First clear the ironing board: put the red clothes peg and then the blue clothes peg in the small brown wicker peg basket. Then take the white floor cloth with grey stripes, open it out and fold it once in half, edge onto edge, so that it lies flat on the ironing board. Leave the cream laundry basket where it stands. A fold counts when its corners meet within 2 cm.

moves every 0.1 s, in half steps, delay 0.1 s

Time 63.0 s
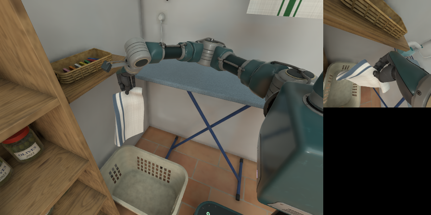C539 R468591400499600500445499583001t515542623i521557626m504558625r487552622l473553610e554558419

R535478550500540504500
R536484552500540504500
R536490554500540502500
R536492556500540502500e525484509
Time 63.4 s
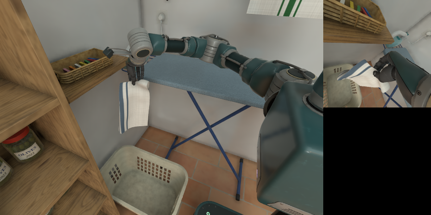C539 R475586411497600500470499595001t515542623i521557626m504559625r487552622l473553610e557556421

R536494556500538502500e525470509
R536492554500538504500e529466509
R529494546500532502500e521476506
R524496537500526502500e516480504
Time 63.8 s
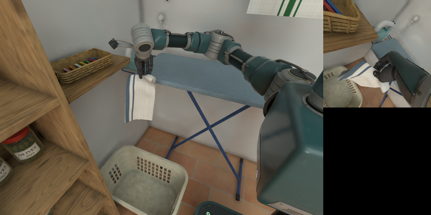C539 R482585423495600501497499600001t515542623i521557626m504559625r487552622l473553610e562551423

R515498524500518500500e508484501
R511498513500512500500e506488501
R506498503
hold
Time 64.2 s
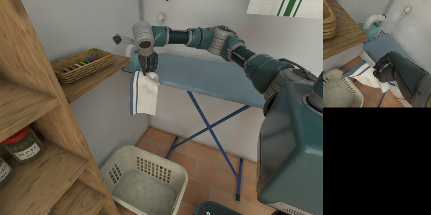C539 R486585429494600501512500599001t514542623i521557626m504559625r487552622l473553610e565548423

R502498498
hold
hold
hold
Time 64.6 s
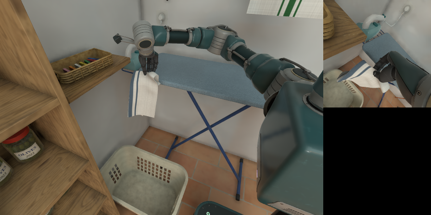C539 R486585429494600501512500599001t514542623i521557626m504559625r487552622l473553610e565548423

hold
hold
hold
hold
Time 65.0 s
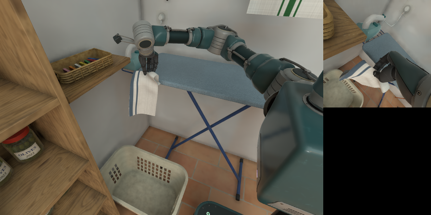C539 R486585429494600501512500599001t514542623i521557626m504559625r487552622l473553610e565548423

hold
hold
hold
hold
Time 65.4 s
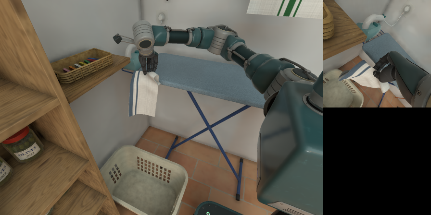C539 R486585429494600501512500599001t514542623i521557626m504559625r487552622l473553610e565548423

hold
hold
hold
hold
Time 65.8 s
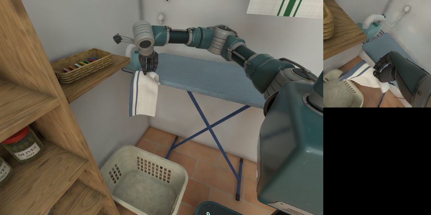C539 R486585429494600501512500599001t514542623i521557626m504559625r487552622l473553610e565548423

hold
hold
hold
hold
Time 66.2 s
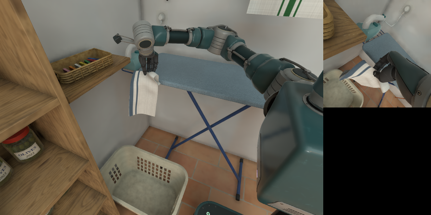C539 R486585429494600501512500599001t514542623i521557626m504559625r487552622l473553610e565548423

hold
hold
hold
hold
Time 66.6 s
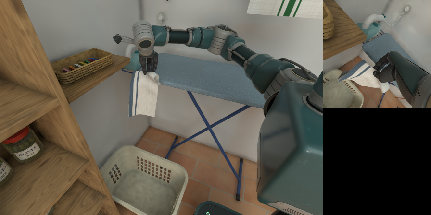C539 R486585429494600501512500599001t514542623i521557626m504559625r487552622l473553610e565548423

hold
hold
hold
hold
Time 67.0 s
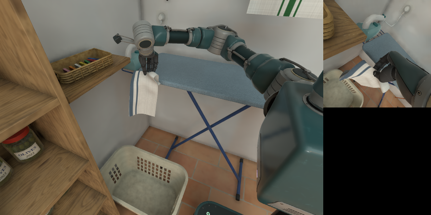C539 R486585429494600501512500599001t514542623i521557626m504559625r487552622l473553610e565548423

hold
hold
hold
hold
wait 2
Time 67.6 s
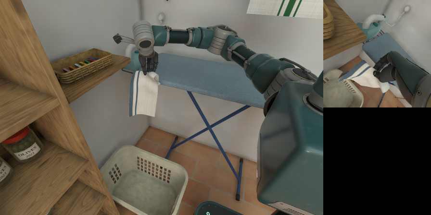C539 R486585429494600501512500599001t514542623i521557626m504559625r487552622l473553610e565548423

hold
hold
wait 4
R504500502
R507500511502502500500
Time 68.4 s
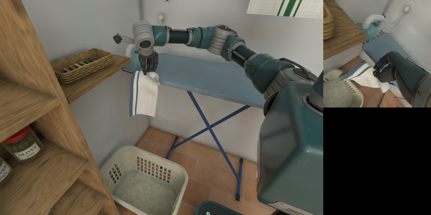C539 R486585429494600501512500599001t514542623i521557626m504559625r487552622l473553610e565548423

R511502527504504500500
R516504540506506501500
R520508555508508501500
R525510563508508499500
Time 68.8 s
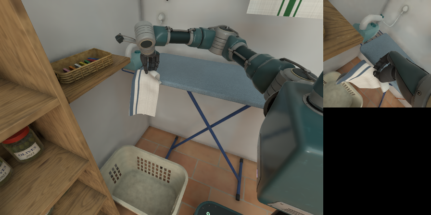C539 R488585435494600503515498599001t514542623i521557626m504559625r487552622l473553610e567548424

R526510569510510499500e527504507
R528510570510510499500e525504507
R527508567510508501500e526502505
R527508565508506501500
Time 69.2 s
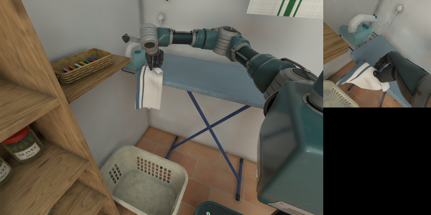C539 R493588449495599510521492597001t514542623i521557626m504559625r487552622l473553610e572549426

R527508561508504499500
R527506559510504499500
R529510560510504499500
R527508559510502499500
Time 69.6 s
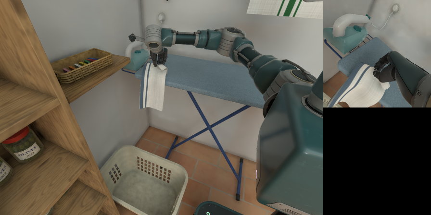C539 R498590463496599515524486596001t514542623i521557626m504559625r487552622l473553610e577551427

R529508560510502499500
R528508557510502499500
R530510558510504499500e518500502
R528510557508504499500
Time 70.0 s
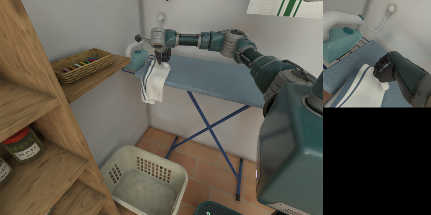C539 R504592475497598522526480595001t514542623i521557626m504559625r487552622l473553610e581553427

R526508555506502501500
R526510553
R526508551
R526510551
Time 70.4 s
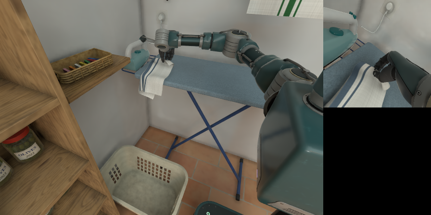C539 R509594487498597525527476593001t515542623i521557626m504559625r487552622l473553610e584553428

R525512547
R521510543
R516506532
R510504519
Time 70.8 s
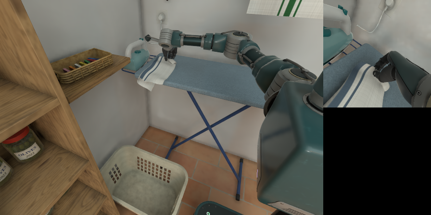C539 R514596498498597525527476593001t515542623i521557626m504559625r487552622l473553610e585554428

R507502507i499485494
R504500502
hold
hold
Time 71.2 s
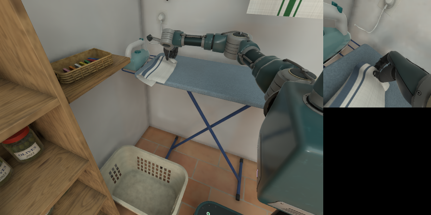C539 R516597501497597525527476593001t515542623i521557626m504559625r487552622l473553610e586555428

R500498496
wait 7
R502492498504500498500
R502484500510502497500
R504474502519502494500
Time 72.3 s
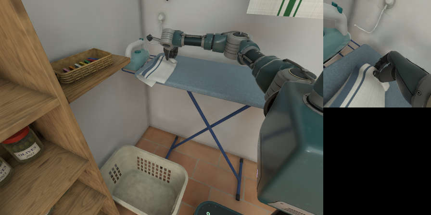C539 R516597501498596526527475593001t515542623i520557626m504559625r487552622l473553610e586555428

R503470506523502495500
R505474507519502494500
R505482507515502496500
R504490502
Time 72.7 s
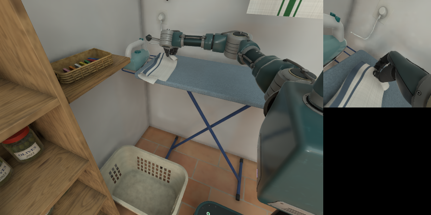C539 R517592503502592538527463589000t515542623i520557626m504558625r487552622l473553610e585554428

hold
hold
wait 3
R503496494
hold
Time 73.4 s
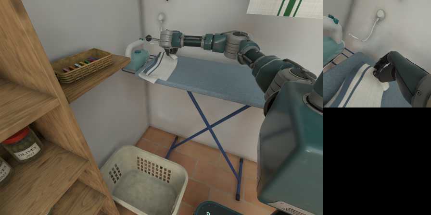C539 R517591503503591541527459587000t515542623i520557626m504558625r487552622l473553610e585554428

hold
R500498498
hold
R500500496502500500500
R499500494506500499500e496498500
R499500492515502496500e494500499
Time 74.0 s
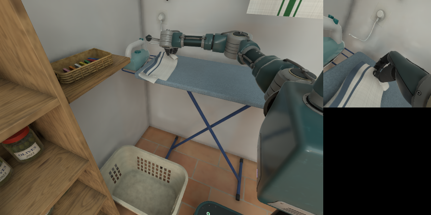C539 R517590503503591542527459587000t515542623i520557626m504558625r487552622l473553610e586554428

R497502490523502493500e492504499
R495504487531502491500e490508499
R496506485535502490500
R496506485537502490500
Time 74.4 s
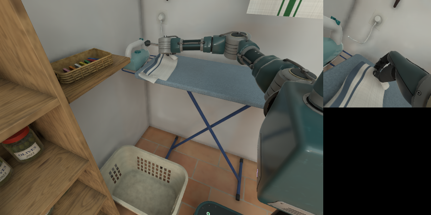C539 R516591502507584554526446580000t515542623i520557626m504558625r487552622l473553610e585554428

R495508487535502490500
R497506490529502491500
R499504492519502494500
R499500494510502497500
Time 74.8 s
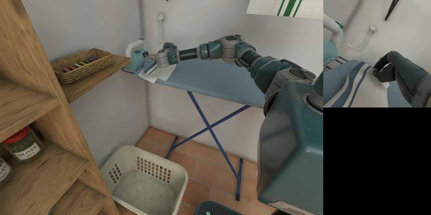C539 R516592501514568572522427564000t515542623i520557626m504559625r487552622l473553610e581557428

hold
hold
hold
hold
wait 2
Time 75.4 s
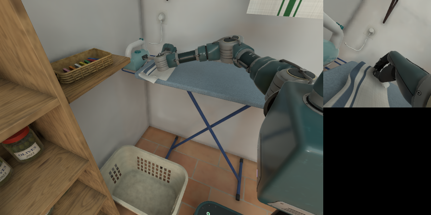C539 R515592501515564575522424561000t515542623i520557626m504559625r487552622l473553610e580558427

R502500498496500502500
R502502498492500503500
R502504498483500504500
R502508498475500505500
R502510500467500508500
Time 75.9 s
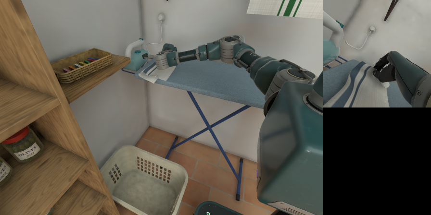C539 R516593501514569571523428565000t515542623i520557626m504559625r487552622l473553610e581558427

R502510500463500510500
R502510500463500510500
R502510500463502510500
R504510502462502512500e496490498
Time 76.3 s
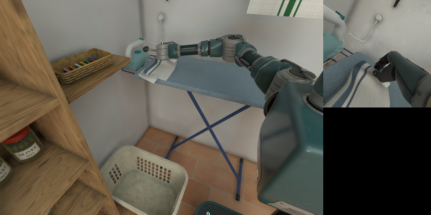C539 R516596501509585552527447581000t515542623i520557626m504559625r487552622l473553610e583557428

R502510504462502512500e496486498
R506508505462502512500e494494499
R504506504464502512500e488498499
R504506504466502512500
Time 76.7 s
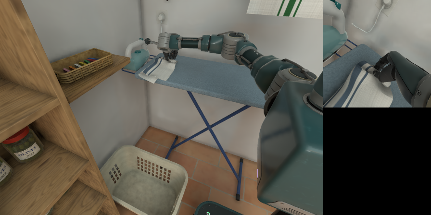C539 R516599501502596528532473591000t515542623i520557626m504558625r487552622l473553610e582555428

R502504502470500513500
R502504500479500510500
R502504500485500504500
hold
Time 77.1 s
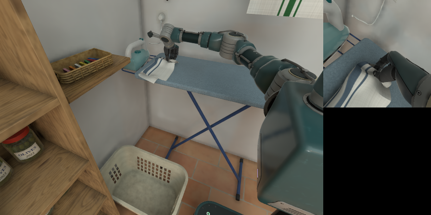C539 R516600501494600508534495594000t515542623i520557626m504559625r487552622l473553610e580554427

hold
hold
hold
R502504496
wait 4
R500504496
hold
hold
R504504500t502517493i500487495m500494498r500500499l500501500
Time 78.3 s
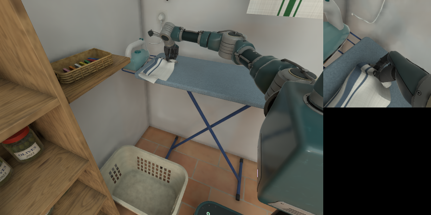C539 R516600502493600505534498594000t515542623i520557626m504559625r487552622l473553610e579554427

R507504507t501506497i500494497m500498499r500504499l499505500
R509504513t500494500i500502499m500501500r500508500l498510500
R510502515t500487501i500508500m500507500r501508499l499513500
R512500517t500490501i500505500m500503500r500506500l500507500
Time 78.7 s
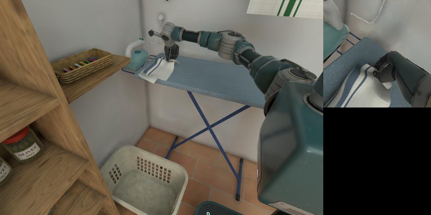C539 R517600503494600504534498594002t515541623i521557625m504559625r487556622l472557610e579554427

R510498517t500486501i500510500m500507500r500509500l501508500
R510498515t499492501i500506500m500503500r500506501l501503500
R510498515t500488500i500509500m500508500r500509500l501508500
R510498515t500493500i500503500m500504500r500504500l500504500
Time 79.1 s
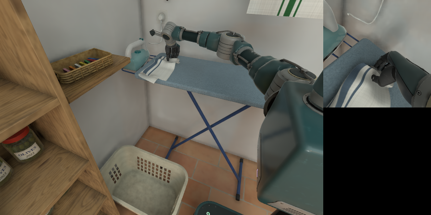C539 R519600507494600504534498594025t515526624i521567625m504566625r487566622l472568610e577555427

R510498517t500490499i500506500m500508500r500508500l500508500
R510500515t499495500i500503500m500504500r500504500l500504500
R510500515t500491499i500508500m500508500r500509500l500508500
R510498515t500496500i500505500m500505500r500505500
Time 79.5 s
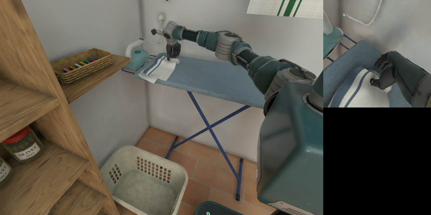C539 R520600511494600504534498594044t515514624i521573625m504574625r487574622l472576610e576555427

R512498517t500492499i500509500m500509500r500509500l500509499
R512500515t500496500i500505500m500506500r500505500l500505499
R510500515t500492500i500509500m500509500r500509500l501506500
R507498511t500490500i500511500m500511500r500511500l501508499
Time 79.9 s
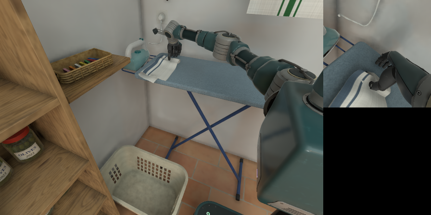C539 R522600515494600504534498594062t515505623i521582625m504582625r487583622l472585609e573555426

Rt500491500
Rt499494500l500505498
hold
R503498494t500501500
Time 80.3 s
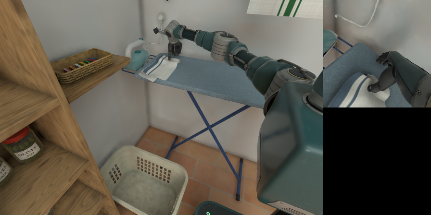C539 R523600517494600504534498594083t515495624i521593625m504593625r487593622l473593608e571555426

Rt500502500
R502498496t500503500
Rt500504500
Rt500504501
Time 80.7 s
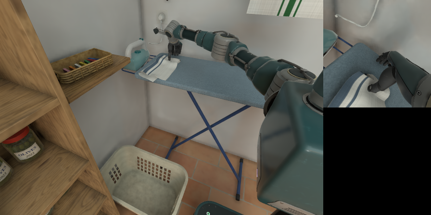C539 R523600517494600505534498594082t515495624i521593625m504593625r487593622l473592608e571555426

Rt500504501
Rt500504501
hold
Rt500503500
Rt500503500
R503494494t500501500i500499500r500498500l499501500
R501484492502496500500t500501500m500499500r500499500l499502499
R501468488506492499500t500504500i500496500m500496500r500497500l500499500
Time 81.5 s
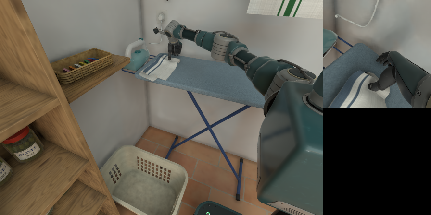C539 R523600517494600505534498594077t515501624i521593625m504593625r487593622l473593608e571555426

R502444480512486497500t500505500i500498500m500499500r500495500l500496501
R503434474515478496500t500501500m500499500r501500500
R503450476512470497500t500501500i500499500r500497500l500497501
R502474482510464499500t500507500i500496500m500497500r500495500l500497501
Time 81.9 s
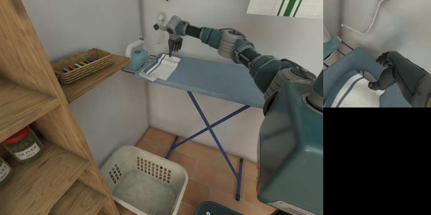C539 R523591515495599511525491596071t515504624i521590625m504591625r487589622l472590609e581553427

R502486486508462499500t500503500i500497500r500497500
R504488486508462499500t500505500i500495500m500495500r500495500l500496500
R502490486508462499500t500504500i500495500m500495500
R504492486508462499500i500495500m500495500r500495500l500496500
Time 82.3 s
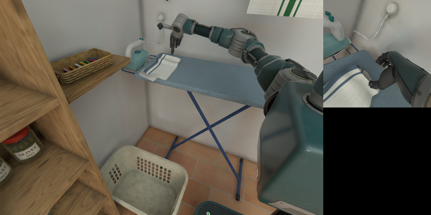C539 R523587512493598516499484599063t515508624i521586625m504588625r488586622l472586610e592553428

R501494488508462499500t500504500i500495500m500495500r500496500l500497500
R503496490508462501500t500504500i500495500m500495500r500495500l500495500
R503496492508462501500t500504500i500495500m500495500
R503498494508464501500t500504500i500495500m500495500r500496500l500496500
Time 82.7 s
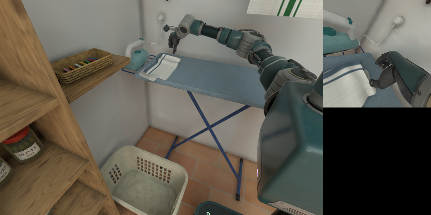C539 R523587510489598519473479594052t515513624i521580625m504581625r488580622l473581609e601555428

R501500494504462498500t499504500m500495500l500498500
R502502498502462498500t500504500m500499500r500496500l500497500
R502504500500462500500t500499500m500499500r500499500l500499500
R504506502502462500500t500504500i500496500m500495500r500496500l500497500
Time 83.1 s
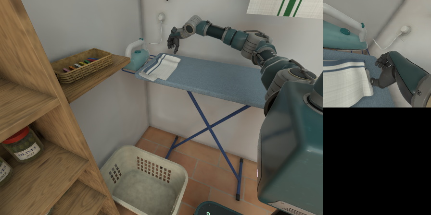C539 R523587510485597519449476583042t515518624i521575625m504576625r488575622l472577609e605555427

R504506504502462498500i500497500m500498500l500497500e486498500
R501506506502462498500t500501500i500499500r500499500l500499500
R499506506502462498500t500504500i500497500m500496500r500498500l500497500
R501508506502462498500t500505499m500498499r500496500l500496500
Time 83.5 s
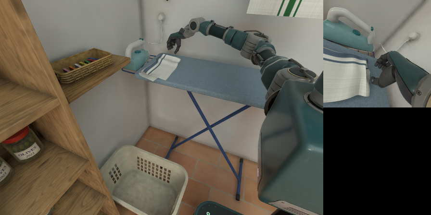C539 R524588512481597515429476566036t515521624i521572625m504574625r488572622l472574609e604555427

R501506506500464500500t500501500i500499500m500499500r500499500l500499500
R502506502500470500500t500503500i500497500m500497500r500497500l500498500
R500504500502478500500t500505499i500497499m500498500
R500500498502486500500t499500500i500499500m500499500r500499500l500499500
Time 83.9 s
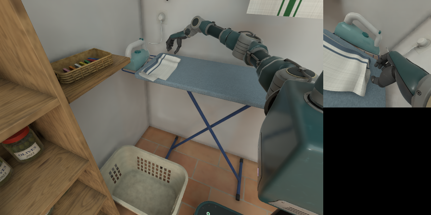C539 R523590513478597510415476547031t515524624i521570625m504571625r488570622l472572609e595557428

Rt500501500i500499500m500499500r500499500l500499500
Rt501508498i500496499m500497499
Rt500501500i500499500m500498500
Rt500506499i500497500
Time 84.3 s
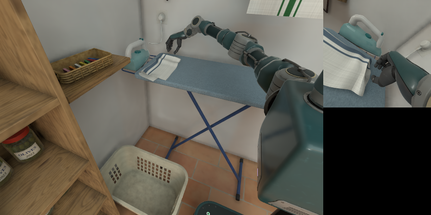C539 R523590514477597509412475541024t515528624i521566625m504568625r488568622l472570609e592557428

Rt499495501i500503501r500501500
Ri500502500
R503498494t500496501
R503498492
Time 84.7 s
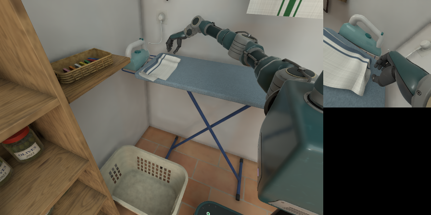C539 R523590514477597510412476541024t515528624i521567625m504567625r488568622l472570609e592557428

hold
hold
hold
R498506496
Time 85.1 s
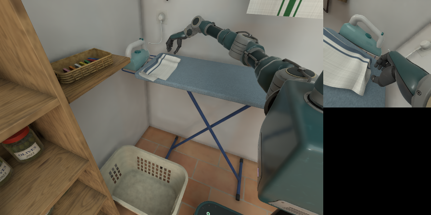C539 R523590513477597510412476541026t515527624i521568625m504567625r488568622l472570609e593557428

R496516496
R494530495502500498500
R492538497
R492534497
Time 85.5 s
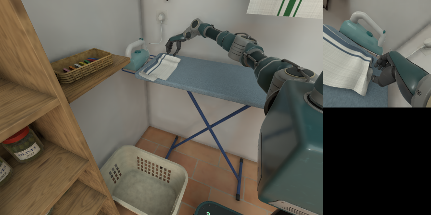C539 R522595514478597510412476541026t515527624i521568625m504567625r488568622l472570609e592558428

R494524495
R499510494
hold
hold
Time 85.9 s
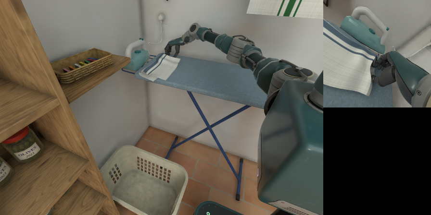C539 R521599514478597510412476541026t515526624i521568625m504567625r488568622l472570609e591560428

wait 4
R500502496
Rt499499500
R502502496
hold
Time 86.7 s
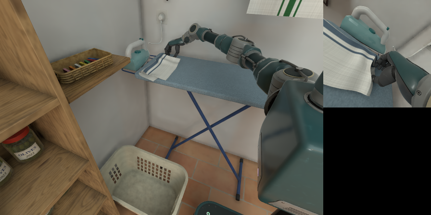C539 R521600514478597511412476541026t515527624i521568625m504567625r488568622l472570609e590560428

R503500494
R501502494
hold
hold
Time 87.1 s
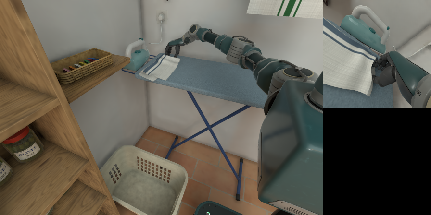C539 R521600514478597511412476541025t514527624i521568625m504567625r488568622l472570609e591561428

Rt501499500
Rt501499500
Rt501499501
Rt501501500r500496500l500497500
Rt501506499i500497500m500498500r500495500l500495500
R501500494t501510497i500495499m500497499r500495500
R501502494t501508498i500496499l500497500
